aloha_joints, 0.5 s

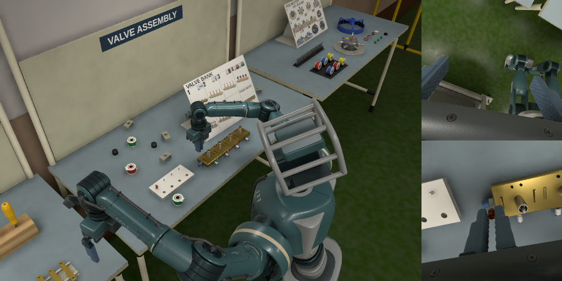R joints 88 45 -82 85 88 -97 54, 525 -255 917, 0 0 -100, -23 -97 0, 10. L joints -9 136 19 78 134 -103 5, 395 427 1188, 0 0 -100, 0 -100 0, 110. Torso joints 320. Base. Camera -115 796 2039, 36 -66 -66, -88 -48 0
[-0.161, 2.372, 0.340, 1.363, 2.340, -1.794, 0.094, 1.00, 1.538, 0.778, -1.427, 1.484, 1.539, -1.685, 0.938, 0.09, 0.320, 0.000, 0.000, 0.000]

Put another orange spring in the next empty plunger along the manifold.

[-0.162, 2.372, 0.340, 1.363, 2.339, -1.794, 0.094, 1.00, 1.516, 1.060, -1.379, 1.578, 1.549, -1.717, 0.751, 0.06, 0.320, 0.000, 0.000, 0.000]
